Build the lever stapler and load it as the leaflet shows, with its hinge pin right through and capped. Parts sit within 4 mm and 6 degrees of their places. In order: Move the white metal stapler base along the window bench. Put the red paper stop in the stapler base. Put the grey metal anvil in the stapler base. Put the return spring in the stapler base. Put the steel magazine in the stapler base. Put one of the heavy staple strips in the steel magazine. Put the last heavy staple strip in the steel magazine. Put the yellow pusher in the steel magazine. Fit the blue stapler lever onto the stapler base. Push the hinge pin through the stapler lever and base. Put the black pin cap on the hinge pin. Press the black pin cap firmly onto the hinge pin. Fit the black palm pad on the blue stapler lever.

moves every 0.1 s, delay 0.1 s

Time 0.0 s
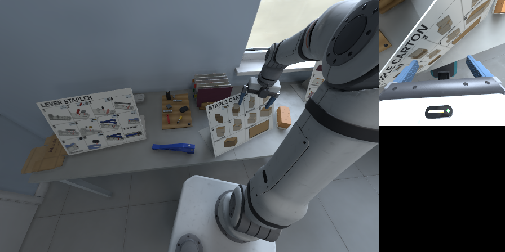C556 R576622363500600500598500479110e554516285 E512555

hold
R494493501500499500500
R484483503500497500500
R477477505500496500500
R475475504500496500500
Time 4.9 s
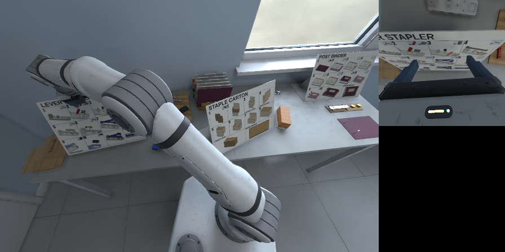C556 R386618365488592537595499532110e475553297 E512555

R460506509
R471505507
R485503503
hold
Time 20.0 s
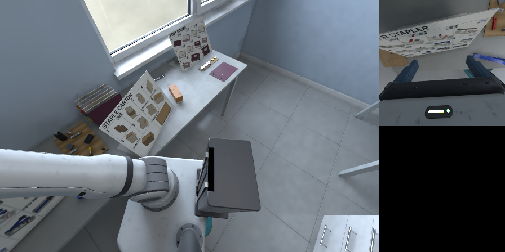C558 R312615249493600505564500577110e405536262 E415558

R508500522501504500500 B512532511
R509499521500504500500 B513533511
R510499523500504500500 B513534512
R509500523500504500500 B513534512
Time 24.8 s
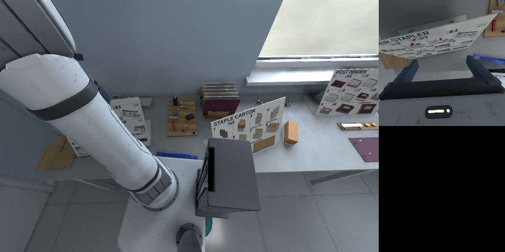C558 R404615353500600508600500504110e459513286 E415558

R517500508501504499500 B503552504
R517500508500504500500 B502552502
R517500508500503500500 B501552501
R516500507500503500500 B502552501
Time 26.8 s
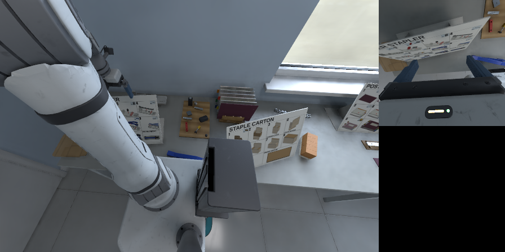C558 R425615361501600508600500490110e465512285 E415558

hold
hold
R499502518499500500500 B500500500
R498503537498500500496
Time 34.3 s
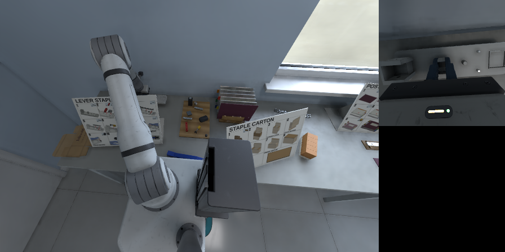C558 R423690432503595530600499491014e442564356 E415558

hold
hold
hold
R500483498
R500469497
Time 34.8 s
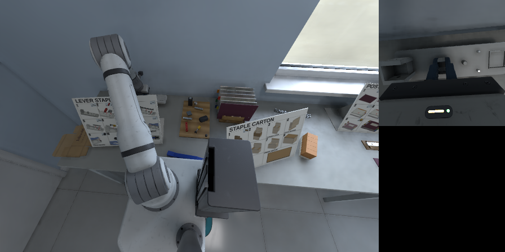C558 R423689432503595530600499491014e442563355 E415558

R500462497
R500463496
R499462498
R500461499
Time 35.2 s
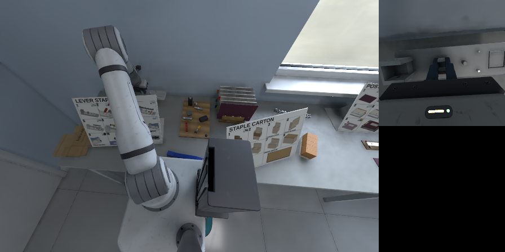C558 R423675431503595530600499491014e444553349 E415558

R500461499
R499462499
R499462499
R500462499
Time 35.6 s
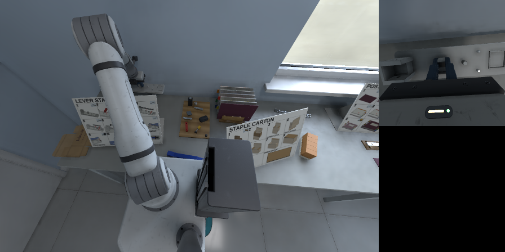C558 R423660431503595530600499491014e446545344 E415558

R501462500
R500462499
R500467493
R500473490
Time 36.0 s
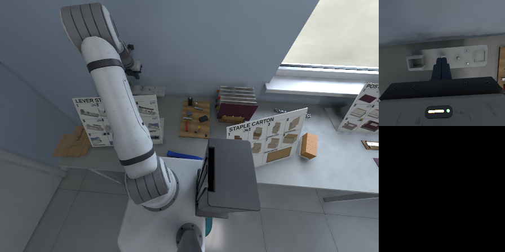C558 R423644431504595531600499491000e448538337 E415558

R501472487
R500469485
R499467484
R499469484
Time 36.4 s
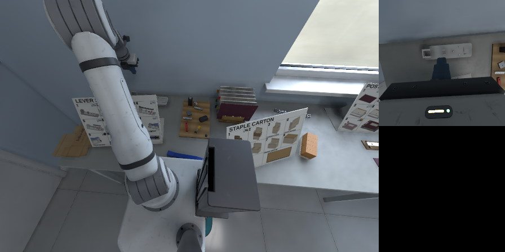C558 R423631425503595531600499491000e450531329 E415558

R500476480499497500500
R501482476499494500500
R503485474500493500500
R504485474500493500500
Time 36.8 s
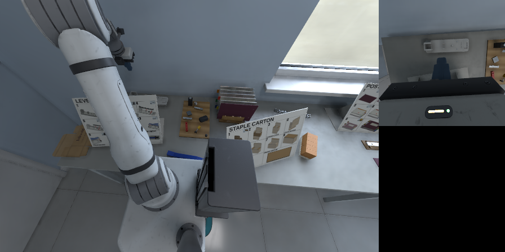C558 R423620415501595531600499498000e453524318 E415558

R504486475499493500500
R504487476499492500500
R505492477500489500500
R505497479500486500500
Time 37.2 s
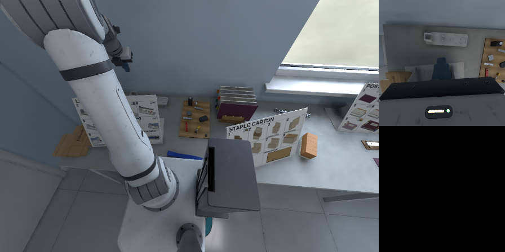C558 R425615405498595531600500509000e458519308 E415558

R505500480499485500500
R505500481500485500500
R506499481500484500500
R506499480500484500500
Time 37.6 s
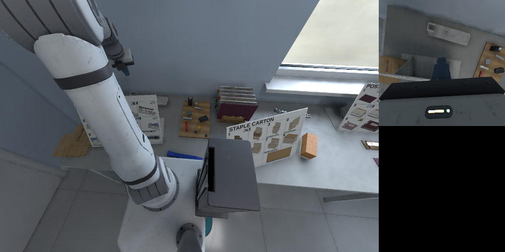C558 R427615396491595530595499531000e461516301 E415558

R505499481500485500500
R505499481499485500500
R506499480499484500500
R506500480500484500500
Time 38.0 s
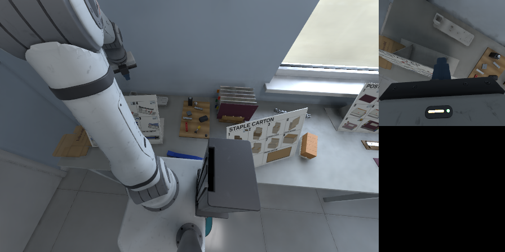C558 R429615388484595526585500552000e465514294 E415558

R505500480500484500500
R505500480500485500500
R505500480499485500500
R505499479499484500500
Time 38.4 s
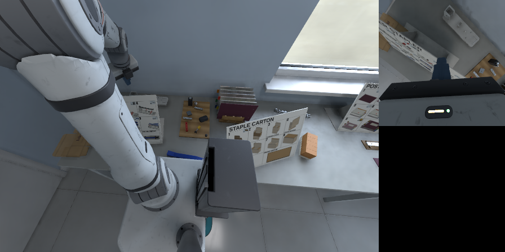C558 R432615378478595521569500573000e467512288 E415558

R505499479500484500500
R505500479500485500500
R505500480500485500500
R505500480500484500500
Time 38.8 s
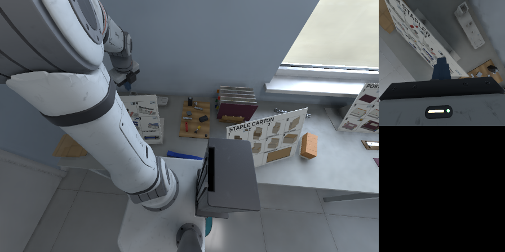C558 R434614369473595516550500587000e469512282 E415558

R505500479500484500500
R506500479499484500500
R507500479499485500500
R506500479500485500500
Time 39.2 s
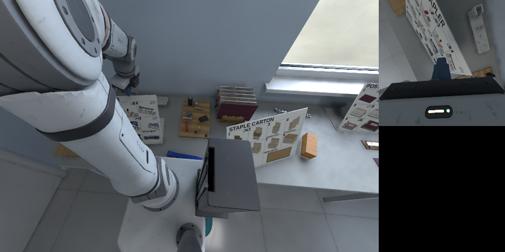C558 R436615362471595509530500595000e471511277 E415558

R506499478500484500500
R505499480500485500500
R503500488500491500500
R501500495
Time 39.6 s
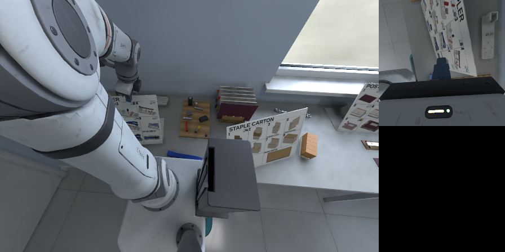C558 R438614353469595503509500600000e471511272 E415558

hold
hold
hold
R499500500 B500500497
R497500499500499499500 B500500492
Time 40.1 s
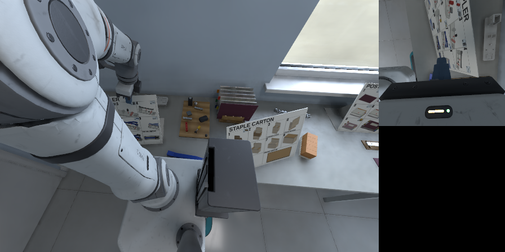C558 R438614352469595503508500600000e472511272 E415558

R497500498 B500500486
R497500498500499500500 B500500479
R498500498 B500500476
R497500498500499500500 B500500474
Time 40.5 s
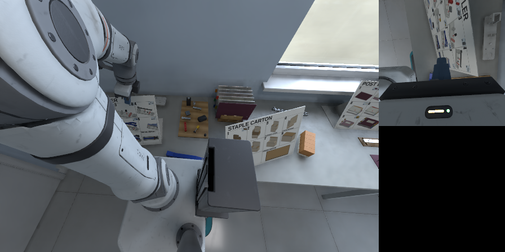C558 R437614351469595502507500600000e472511272 E415558

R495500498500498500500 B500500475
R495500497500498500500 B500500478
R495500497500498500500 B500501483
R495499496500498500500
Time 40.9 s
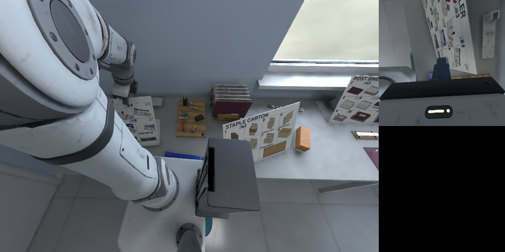C558 R434614350469595502504500600000e472511271 E415558

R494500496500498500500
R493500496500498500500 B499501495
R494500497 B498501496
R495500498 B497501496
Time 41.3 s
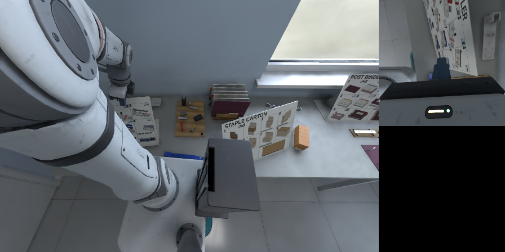C558 R432614349470595501502500600000e472511271 E415558

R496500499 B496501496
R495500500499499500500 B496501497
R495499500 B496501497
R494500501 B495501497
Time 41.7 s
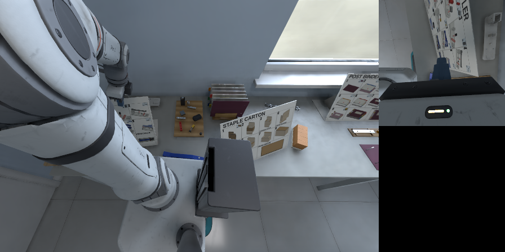C558 R430614348470595500501500600000e472511272 E415558

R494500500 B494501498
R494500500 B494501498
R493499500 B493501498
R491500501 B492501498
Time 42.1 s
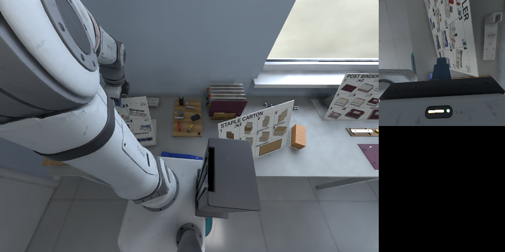C558 R427614349470595500501500600000e471511273 E415558

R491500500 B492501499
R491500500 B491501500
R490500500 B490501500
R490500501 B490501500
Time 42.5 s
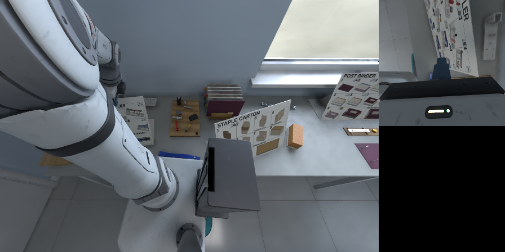C558 R423614349470595500501500600000e471511274 E415558

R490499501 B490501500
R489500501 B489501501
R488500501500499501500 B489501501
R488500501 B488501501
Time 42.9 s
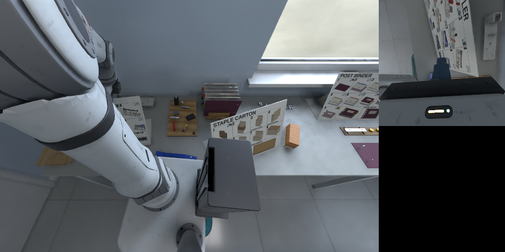C558 R418614349469595500500500600000e469511277 E415558

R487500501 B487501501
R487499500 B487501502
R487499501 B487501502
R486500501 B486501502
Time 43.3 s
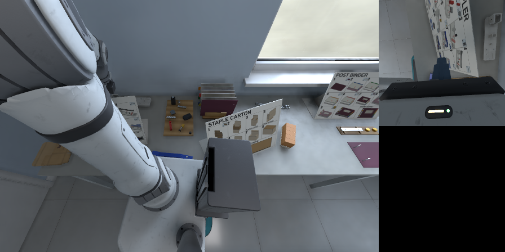C558 R412614350469595500500500600000e468511279 E415558

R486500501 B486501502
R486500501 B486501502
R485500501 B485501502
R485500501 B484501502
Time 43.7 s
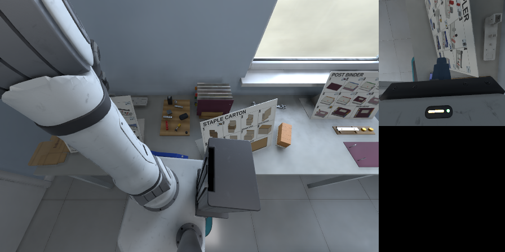C558 R406614350469595500500500600000e466512282 E415558

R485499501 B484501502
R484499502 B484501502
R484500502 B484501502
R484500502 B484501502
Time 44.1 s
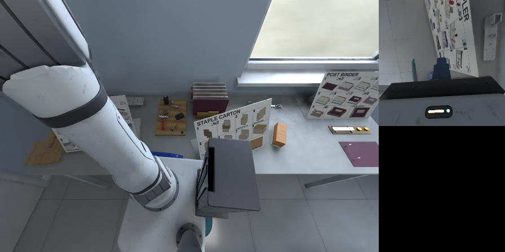C558 R399614351469595500500500600000e463512284 E415558

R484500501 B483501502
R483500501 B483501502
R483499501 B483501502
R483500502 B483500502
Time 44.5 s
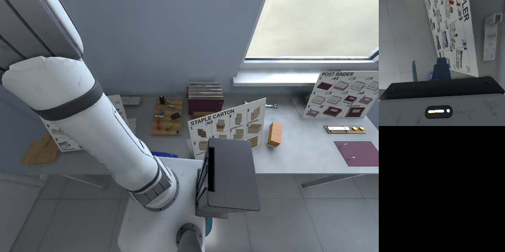C558 R392614351469595500500500600000e460513287 E415558

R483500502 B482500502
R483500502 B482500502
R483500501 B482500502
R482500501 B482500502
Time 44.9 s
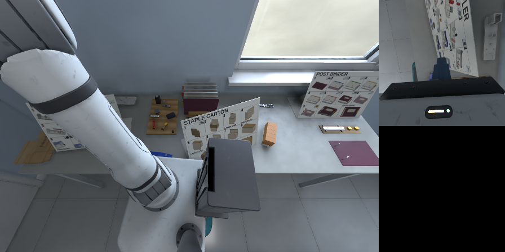C558 R385614352469595500500500600000e456514290 E415558

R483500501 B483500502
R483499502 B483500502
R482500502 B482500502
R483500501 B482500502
